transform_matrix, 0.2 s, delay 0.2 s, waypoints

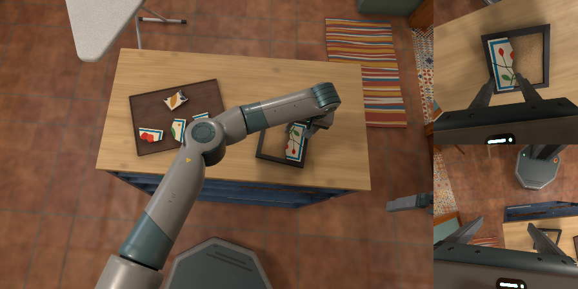R 497 -342 1135, 0 0 -100, 0 100 0, 128. L 720 -52 888, 0 0 -100, -9 100 0, 63. Camera 304 103 1831, 28 10 -95, 33 -94 0
right matrix: -1.000 -0.001 -0.002 0.497 -0.001 1.000 0.002 -0.342 0.002 0.002 -1.000 1.135; gripper: 0.128
left matrix: -0.996 -0.087 0.002 0.720 -0.087 0.996 0.001 -0.052 -0.002 0.001 -1.000 0.888; gripper: 0.063

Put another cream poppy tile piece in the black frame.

right matrix: -1.000 0.000 -0.002 0.497 0.000 1.000 0.002 -0.342 0.002 0.002 -1.000 1.135
left matrix: -0.997 -0.083 0.000 0.716 -0.083 0.997 -0.002 -0.043 0.000 -0.002 -1.000 0.914; gripper: 0.066
